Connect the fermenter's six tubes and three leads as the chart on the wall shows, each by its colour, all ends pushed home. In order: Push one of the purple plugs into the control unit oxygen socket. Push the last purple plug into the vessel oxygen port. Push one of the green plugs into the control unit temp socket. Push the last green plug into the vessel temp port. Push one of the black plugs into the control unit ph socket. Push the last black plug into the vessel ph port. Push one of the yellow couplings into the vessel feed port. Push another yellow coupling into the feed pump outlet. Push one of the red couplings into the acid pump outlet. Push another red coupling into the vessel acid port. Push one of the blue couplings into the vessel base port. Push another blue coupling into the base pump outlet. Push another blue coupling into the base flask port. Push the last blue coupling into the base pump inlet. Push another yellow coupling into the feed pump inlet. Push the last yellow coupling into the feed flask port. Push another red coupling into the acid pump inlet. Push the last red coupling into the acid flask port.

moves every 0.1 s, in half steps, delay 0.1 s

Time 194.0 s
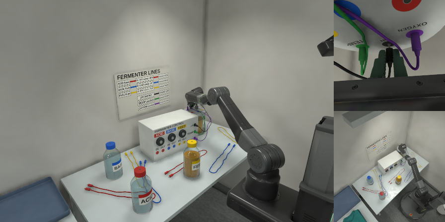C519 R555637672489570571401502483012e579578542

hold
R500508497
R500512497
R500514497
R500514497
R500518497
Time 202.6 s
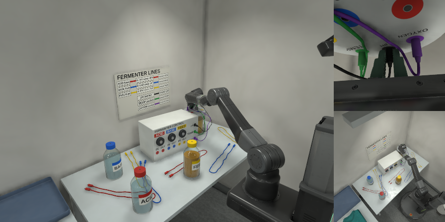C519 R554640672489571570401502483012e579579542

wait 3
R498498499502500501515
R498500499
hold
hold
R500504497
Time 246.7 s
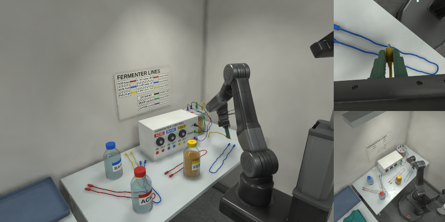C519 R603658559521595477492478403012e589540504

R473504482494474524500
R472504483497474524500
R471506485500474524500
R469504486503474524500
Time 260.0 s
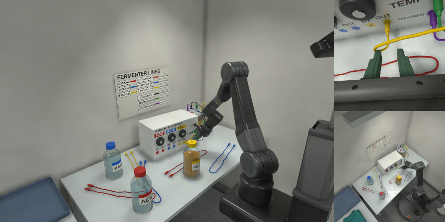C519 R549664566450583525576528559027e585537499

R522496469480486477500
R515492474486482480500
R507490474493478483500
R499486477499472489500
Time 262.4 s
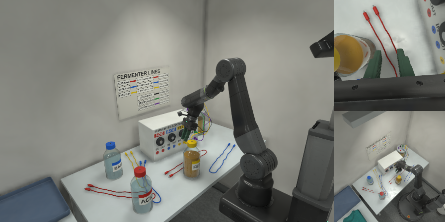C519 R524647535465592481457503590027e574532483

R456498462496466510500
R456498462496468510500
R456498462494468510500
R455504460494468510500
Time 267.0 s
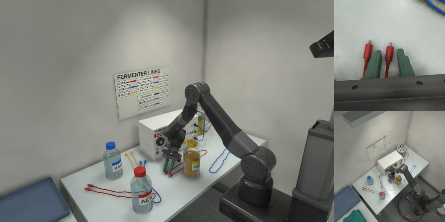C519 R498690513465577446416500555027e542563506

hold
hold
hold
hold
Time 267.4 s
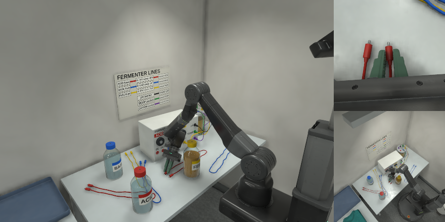C519 R498690514465577446416500555012e542563506

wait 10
R497494495
R491486489
R483474477500502500500
R472464465500506500500
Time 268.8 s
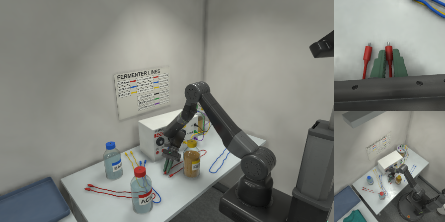C519 R497688512465577446416500555012e542561503

R457464455501510498500
R444470445503514497500
R435478440505520497500
R432482441507524495500
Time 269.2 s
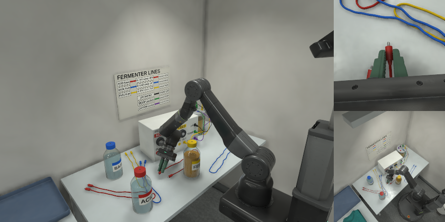C519 R486681501462578451422501562012e540554491

R437486445507524492500
R445488454506524490500
R463490470505522486500
R481488486503518479500
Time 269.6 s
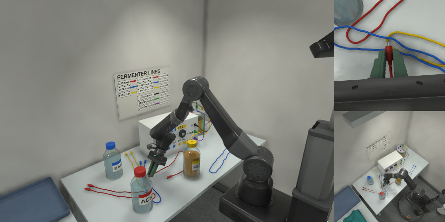C519 R473679490460583462435503576012e536551478

R497488497503516473500
R506490502502516470500
R509490508504516469500
R508490509506516468500
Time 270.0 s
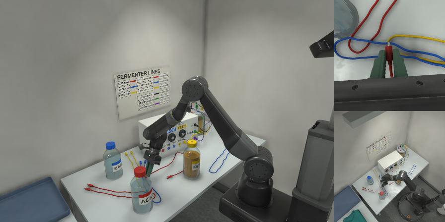C519 R472677490473591468447514584012e534550473

R508490509508518470500
R506488511509518471500
R508490512512518474500
R509490514514520475500
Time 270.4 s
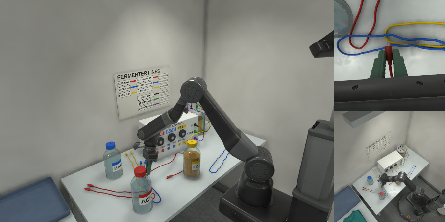C519 R473674492491597477462519591012e532551470

R511490515515520476500
R510490516515518476500
R510492516518520479500
R508492518522520482500
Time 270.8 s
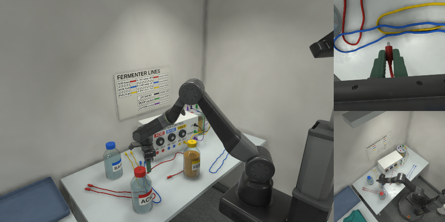C519 R475673496507599488480513597012e530552467

R508492518523518483500
R510492519525520484500
R510492519526520486500
R508492518528518487500
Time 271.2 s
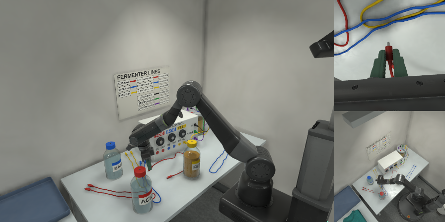C519 R476671500519598504496496600012e527554464

R510492519528518490500
R510492522529518494500
R511492523530516497500
R510492525531514498500
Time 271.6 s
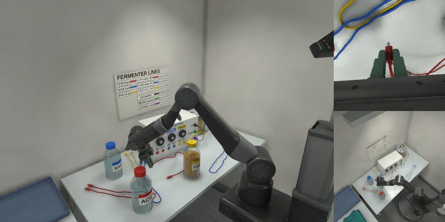C519 R477670505527594522509475596012e525555462

R512492526533514499500
R512494526531514501500
R512496529530514505500
R510496531532512509500
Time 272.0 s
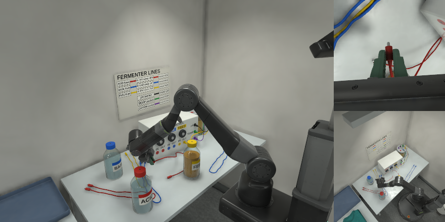C519 R479669510531586541519453586012e524557460

R512498532532510512500
R512498532532508512500
R512496529531508514500
R513494528529508518500
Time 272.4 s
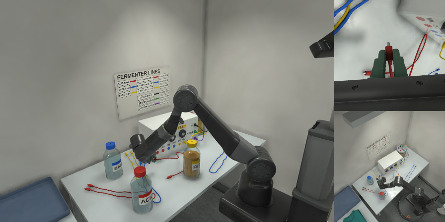C519 R481668518527577558530436571012e524557460

R512494529528506519500
R513496530527502521500
R515498529526500525500
R515498529524500527500
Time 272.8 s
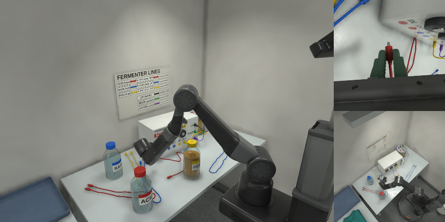C519 R484668524519566573543428555012e525556463

R518500531521500524500
R519502533518500522500
R526508537514500518500
R534514540511500512500
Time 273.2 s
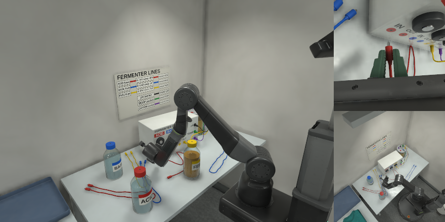C519 R487668531508556582556429543012e526557469

R538518542
R541520541
R538520539
R532518533
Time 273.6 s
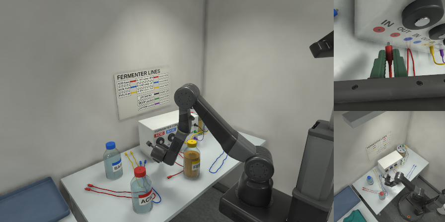C519 R495673540506554584558430541012e527559479

R521512524
R514506515
R509502505
hold
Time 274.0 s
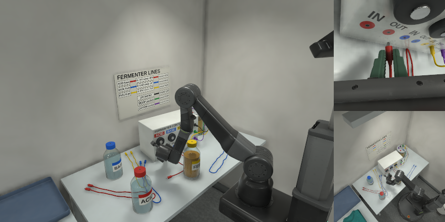C519 R499676545506554584558430541012e528560483

hold
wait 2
R499498504
R496498510
R495500512
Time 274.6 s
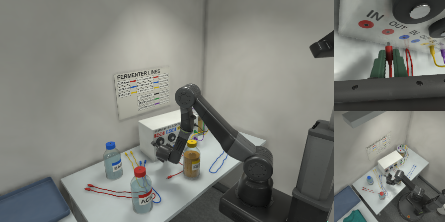C519 R499676546506554584558430541012e528561483

R492500512
R494498513
R495498514
hold
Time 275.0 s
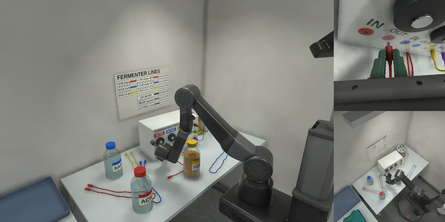C519 R497676549506554584558430541012e528562485

R499498502
hold
hold
hold
R500500503
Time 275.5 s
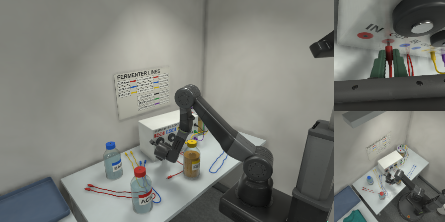C519 R497676550506554584558430541012e528562485

R498500506
R496500507
R496500507
R495500509
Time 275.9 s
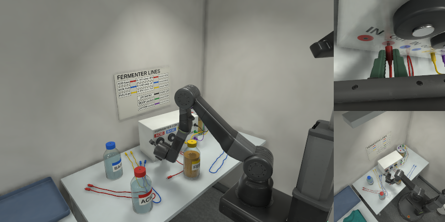C519 R496676551506554584558430541012e527563485

R495500509
hold
R496500507
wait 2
R494500510
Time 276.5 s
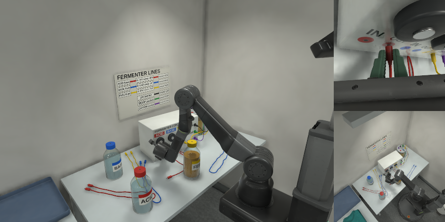C519 R496676551507554584558430541012e527563485

R491500513
R491500513
R491500513
R490500515
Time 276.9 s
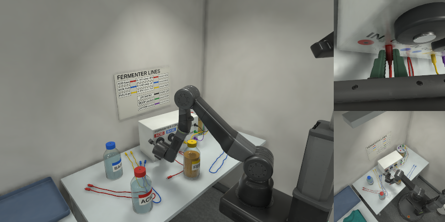C519 R495676552507555583558430541012e527563485

hold
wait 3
R491500516
R490500518
hold
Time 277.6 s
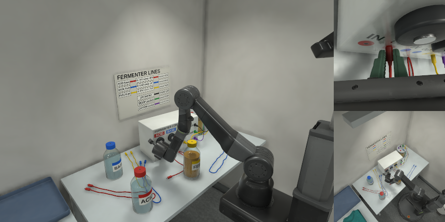C519 R495676552508555583558430541012e527563486

hold
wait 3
R495500512
R498500509
R500500503
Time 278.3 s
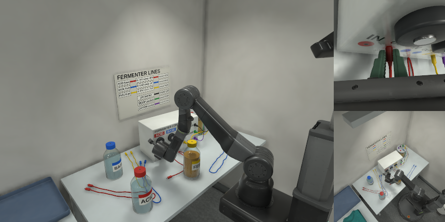C519 R495676552507555584558430541012e527563486

R503500500
hold
hold
R503500500
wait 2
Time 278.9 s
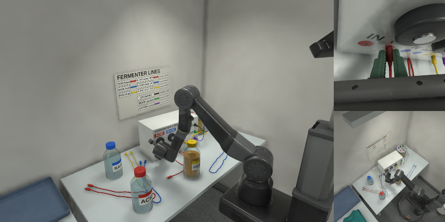C519 R495676552506554584558430541012e527563486

R504500498
hold
R505498497
hold
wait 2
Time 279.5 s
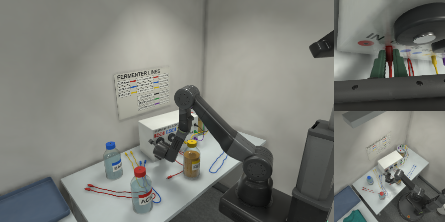C519 R495676552505554584558430541012e528563486

hold
R504498498500502500515
R501498498
hold
R501498498500500500500
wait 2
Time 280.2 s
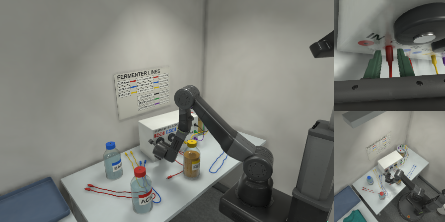C519 R495676552506554584558430541027e527563486

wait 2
R501496496
R501492490
R502488483
R501484477
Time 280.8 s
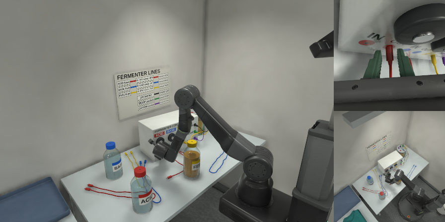C519 R495675551506554584558430541027e528562484

R498480469
R498478463
R499478465
R501480472
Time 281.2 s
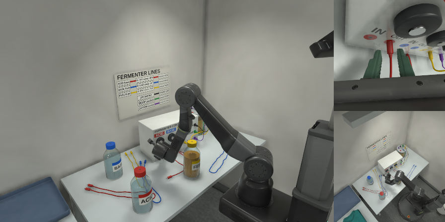C519 R494671543506554584558430541027e528558478

R502486480
R502492489
R502496494
hold
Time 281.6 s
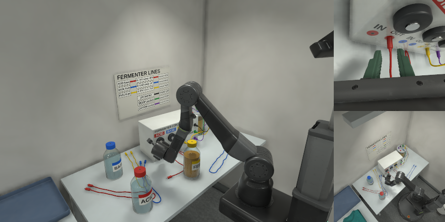C519 R494668540506554584558430541027e529556475

hold
R501496496498500496500
R499494492497500492500
R499490486493502486500
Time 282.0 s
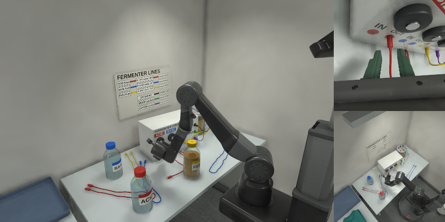C519 R494668539507555583556429542027e529556474

R499490480489504479500
R498486475486504474500
R500484470484502470500
R499484467484502470500
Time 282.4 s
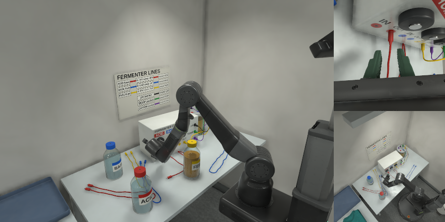C519 R493665533520560577543424548027e528555468

R501486469484502470500
R502488470480502472500
R501488472477500475500
R503488473476498476500
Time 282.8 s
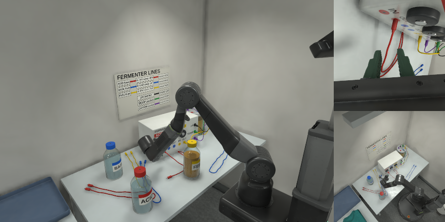C519 R493663527534565568526424560027e527555464

R504490474473498476500
R504490474470498479500
R504490474472498481500
R503492476471496482500
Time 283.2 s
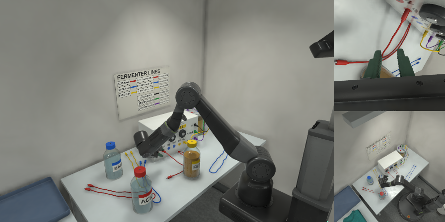C519 R493661521544572554513436575027e527554463

R501496477469494484500
R503496479468494488500
R503496479468492491500
R504496480468490494500
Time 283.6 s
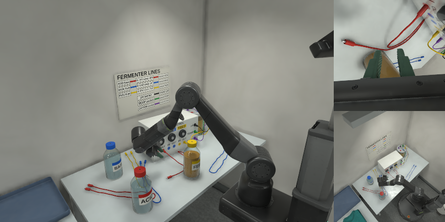C519 R493660516549578538503455589027e527554464

R504496480467490495500
R504496480466492497500
R504498480466492497500
R504498480467488498500
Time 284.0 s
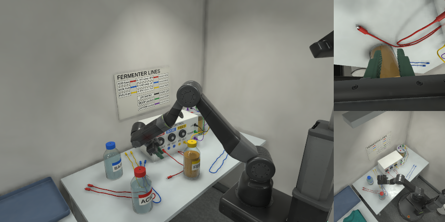C519 R493660511550584520495479598027e528554466

R505498483467488501500
R506500484469488505500
R506502484469486508500
R505500483469486510500
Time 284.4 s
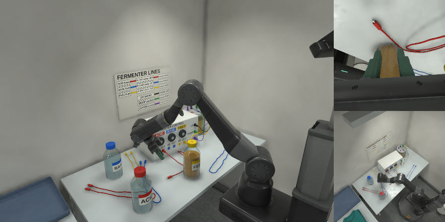C519 R494660507547588505484503599027e530552468

R505500486469486510500
R505500486469486510500
R506500484469486510500
R508500485471484512500
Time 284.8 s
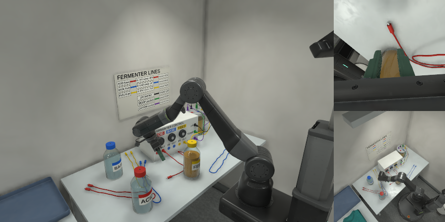C519 R495660504540591488472524593027e533551471

R508502485473484516500
R508504488476484519500
R509504492477484520500
R508504494477484523500
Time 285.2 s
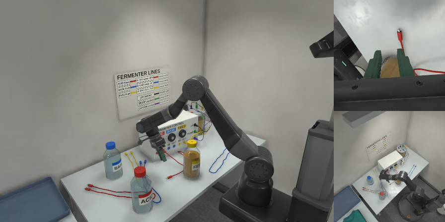C519 R496661501530592475457537582027e536549474

R508504494479484524500
R508504494480484523500
R508504494479484521500
R508504494479484524500
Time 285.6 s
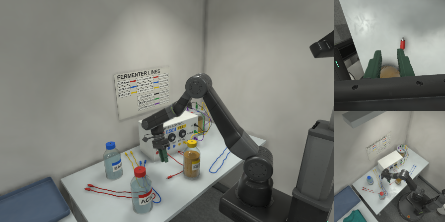C519 R498663500518591463440540569027e540547477

R507504495480484525500
R507506495483484525500
R508510497486486528500
R508510499489486530500
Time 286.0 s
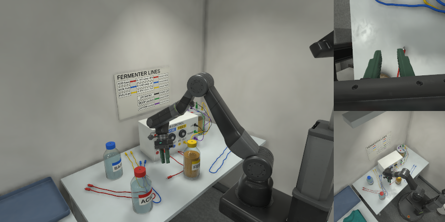C519 R499665499505588452425535556027e543547481

R508510499489486530500
R507512498489486530500
R507514498491486532500
R507512501491486532500
